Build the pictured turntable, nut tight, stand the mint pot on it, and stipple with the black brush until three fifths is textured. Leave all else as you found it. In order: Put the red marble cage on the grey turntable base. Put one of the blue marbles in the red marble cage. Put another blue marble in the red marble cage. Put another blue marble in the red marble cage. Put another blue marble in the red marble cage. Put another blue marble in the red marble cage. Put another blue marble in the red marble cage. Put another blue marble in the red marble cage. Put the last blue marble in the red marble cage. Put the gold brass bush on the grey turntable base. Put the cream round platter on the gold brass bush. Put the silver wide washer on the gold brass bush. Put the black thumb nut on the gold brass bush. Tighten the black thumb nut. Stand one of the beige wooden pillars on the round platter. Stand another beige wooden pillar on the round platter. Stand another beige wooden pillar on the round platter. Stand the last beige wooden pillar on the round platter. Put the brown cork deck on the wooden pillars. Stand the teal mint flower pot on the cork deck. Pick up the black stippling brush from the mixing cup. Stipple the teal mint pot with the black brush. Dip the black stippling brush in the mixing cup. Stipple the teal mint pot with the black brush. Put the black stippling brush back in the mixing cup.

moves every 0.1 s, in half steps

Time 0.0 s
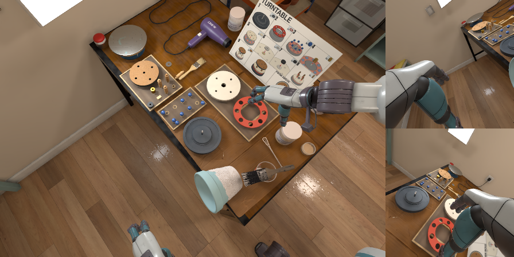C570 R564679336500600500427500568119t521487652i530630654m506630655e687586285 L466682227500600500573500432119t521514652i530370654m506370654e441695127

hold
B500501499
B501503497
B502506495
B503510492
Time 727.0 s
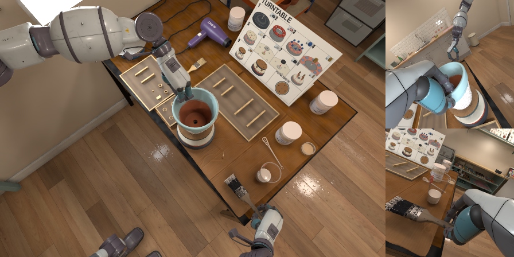C570 R558720244496598518580493560009t522544652i534574654m509573653e544640106 L483672349510599490431514571000t522452652i534433654m510433654e360606339

R539540461480492516500
R525540477490496510500
R512538490e502502506 Lt502475490i498510496m497513493
R506528496498500500500
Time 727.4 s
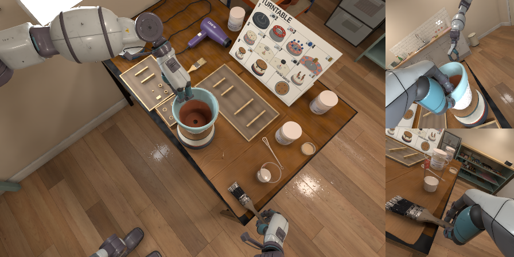C570 R563728239489599511578502562009t522544652i534574654m509573653e545637106 L483672349510599490431514571000t522452652i534433654m508433654e360607339

hold
R500504500 Lm500512494
hold
hold
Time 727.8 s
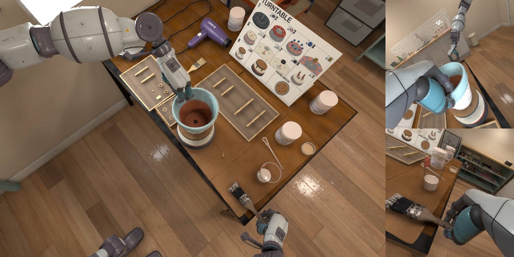C570 R563729239489599511578502562009t522544652i534574654m509573653e545637107 L483672349510599490431514571000t522452652i534433654m508433654e360607339

R500502500
Lm499513493
R500504500
hold
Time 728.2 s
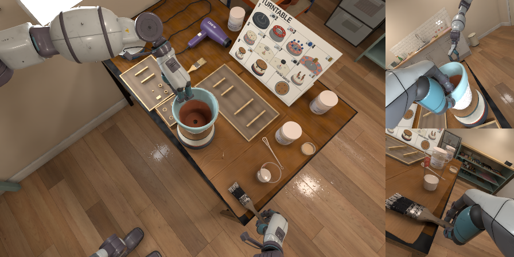C570 R563729239489599511578502562009t522544652i534574654m509573653e545638107 L483672349510599490431514571000t522452652i534433654m509433654e360607339

Rt500515495m500493497
hold
hold
Rt500507498i499496499m499496499
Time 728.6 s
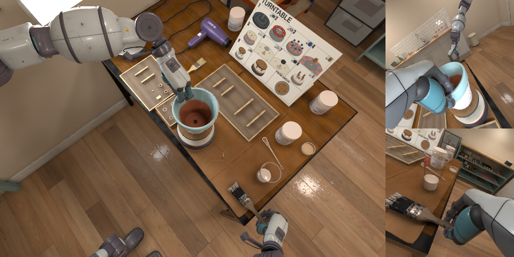C570 R563729239489599511579502562009t522544652i534574654m509574653e545638107 L483672349510599490431514571000t522452652i534433654m509433654e360607339

Rt501500500i499500500m499500500
Rt500499500i500501500
Rm500501500
Rt500500499i501501500
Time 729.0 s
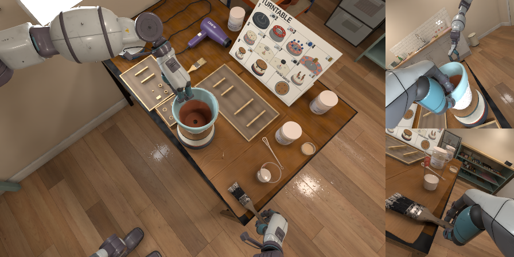C570 R563729239489599511578502562013t522542653i533575654m509574654e545638107 L483672349510599490431514571000t522452652i534433654m509433654e360607339

Ri500501500
Rt500498500i500503500m500503500
Rt500496500i500504500m500505499
Ri500503500
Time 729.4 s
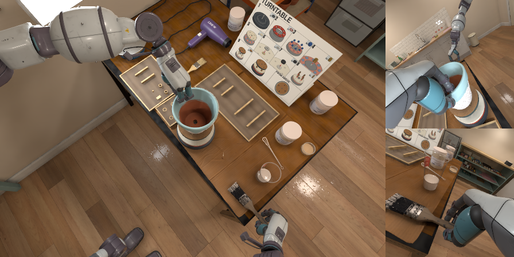C570 R563729239489599511578502562019t522540652i534579655m509578653e545638107 L483672349510599490431514571000t522452652i534433654m509433654e360607339

Rt500496500i500502500m500502500
Rt499497501m500501501
Ri500501500
R500500500498500500500t499495501i500504500m500504501
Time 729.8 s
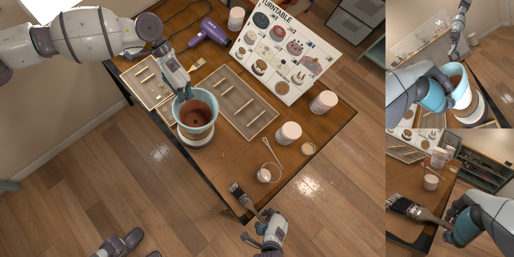C570 R563729239489599511578502562024t522536653i534580654m509580654e545638107 L483672349510599490431514571000t522452652i534433654m509433654e360607339

R498500502494502496500i500504500
R498502502490502492500
R496504502486502490500t500497500i500503500m500503500
R498504502484502490500
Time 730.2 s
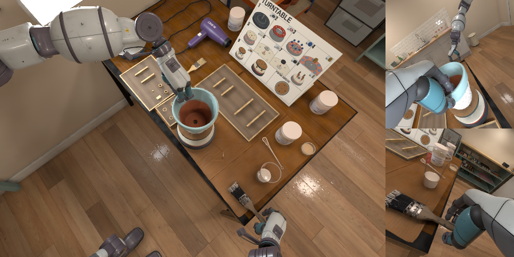C570 R563729239494600503579502561033t521532653i534585654m509585654e545639109 L483672349510599490431514571000t522452652i534433654m509433654e360607339

R498504504484502490500
R498502504488500492500
R500500502
R500500502498500498500
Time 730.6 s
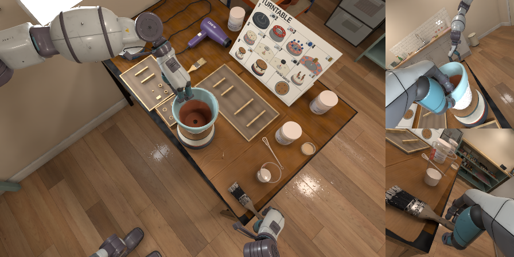C570 R563730239498600497580503560035t521531653i534586655m509586654e546640113 L483672349510599490431514571000t522452652i534433654m509433654e360607339

R500500500
R500500500
hold
hold
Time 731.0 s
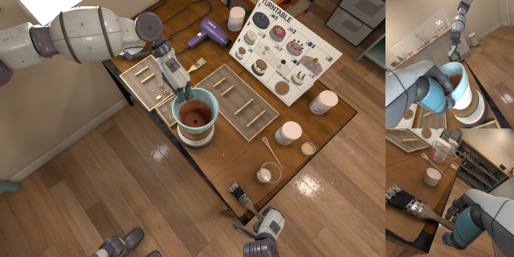C570 R563730239499600497580503560035t521531653i534586655m509586654e546640114 L483672349510599490431514571000t522452652i534433654m509433654e360607339

hold
hold
hold
R500498500t500504500i500497500m500497500
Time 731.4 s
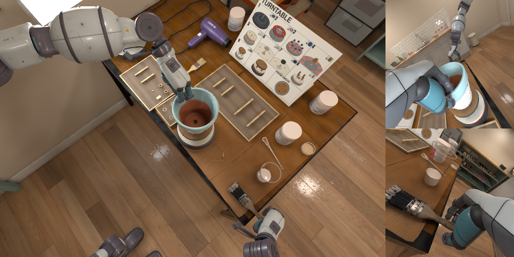C570 R563730239499600497580503560035t521531653i534586655m509586654e546640114 L483672349510599490431514571000t522452652i534433654m509433654e360607339

R500496502t500504499i500499500m500499500
Rt501510498i499496499m500496499
Rt500503500i500498500m500498500
Rt500502500i500496500m500496500
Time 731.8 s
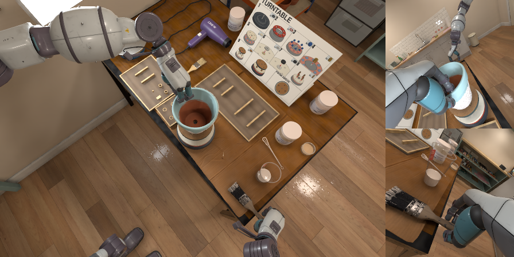C570 R563729239499600497580503560024t522538652i533582654m509582654e546640114 L483672349510599490431514571000t522452652i534433654m509433654e360607339

Rt500500501m500497501
Ri500496500m500496500
Rt500505499i500498499m500498499 Li497509496m498514492
Rt501513497i499494499m500494498
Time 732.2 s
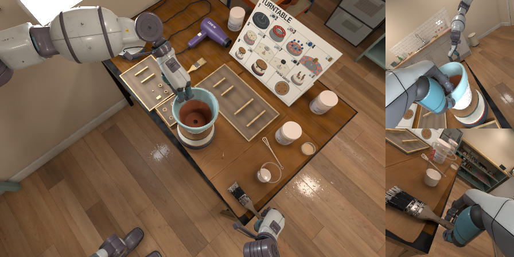C570 R563729239499600497580503560019t522540653i534578654m509578654e546640114 L483672349510599490431514571000t522452652i534433654m508433654e360607339

Rt500501500i500498500m500498500
Ri500502500m500501500
Rt500506498i500498499m500497499 Li498511496m500513493
Rt501516495i499494498m500494497
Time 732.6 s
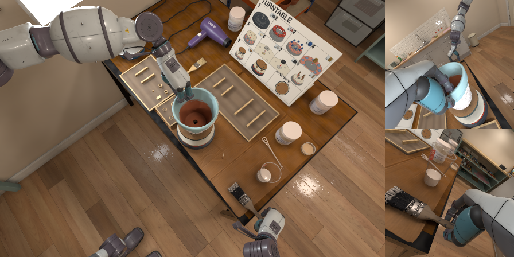C570 R563729239499600497580503560017t522541652i533578654m509578654e546640114 L483672349510599490432514572000t522452652i533433654m509433654e360607339

Rt502519494i499492498m500492497
Rt502517495m499492497 Li498511496m498514492
Ri499492498m499491497
hold
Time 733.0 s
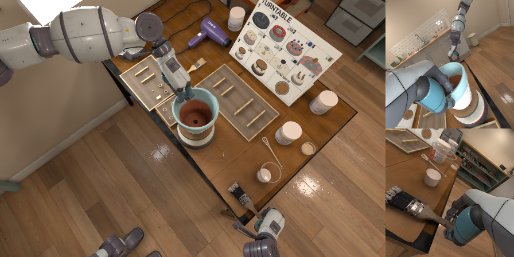C570 R563729239499600497580503560014t522543652i533577654m509577654e546640114 L483672349510599490432514571000t521452652i534433654m507433654e360607339

Lt503476490i498510496m500513493
hold
R502496500 L500502500502496500500t503478491i498509497m500512494
R502488500 L498502498502494500500t501480492i498508497
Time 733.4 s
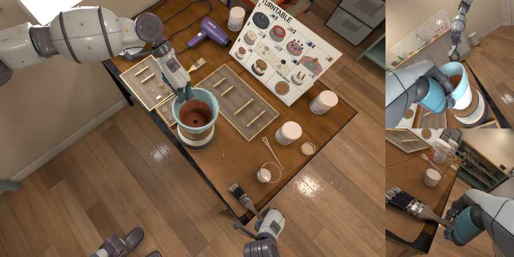C570 R563729239499600497580503560014t522543652i533577654m509577654e546640114 L483672349510599490430514571000t522452652i534433654m509433654e359607339

R500476500 L494502496500490500500t501481493i498507497
R500466500 L494502494500488500500t501482493m499511494
R500456502 L494502494500486500500t501483493
R496444502502500498500t501511497i499495499m500495499e508474492 L494502492500484500500
